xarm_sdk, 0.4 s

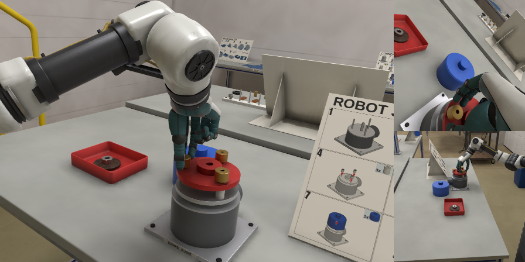R 494 -587 154, 1 0 -100, 91 42 1, 35, tips 15 22 125, 24 71 125, 6 71 126, -10 40 66, -21 39 60. Base. Camera 80 -902 387, 77 54 -33, 60 -80 8
arm.set_servo_cartesian([494.4, -586.7, 154.0, 179.2, 0.1, 114.9])
arm.set_gripper_position(306)
arm.move_thumb(14.7, 21.7, 124.6)
arm.move_index(23.6, 71.1, 125.4)
arm.move_middle(6.3, 71.3, 125.5)
arm.move_ring(-10.2, 40.4, 65.9)
arm.move_little(-21.1, 39.3, 59.7)
base.move(0.0, 0.0, 0.0)

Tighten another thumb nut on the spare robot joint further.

arm.set_servo_cartesian([494.4, -586.9, 148.3, 179.3, 0.2, 131.6])
arm.set_gripper_position(303)
arm.move_thumb(15.0, 22.2, 124.5)
arm.move_index(23.3, 71.1, 125.3)
arm.move_middle(6.3, 71.5, 125.6)
arm.move_little(-20.6, 39.1, 59.2)
base.move(-0.2, 0.0, 0.0)
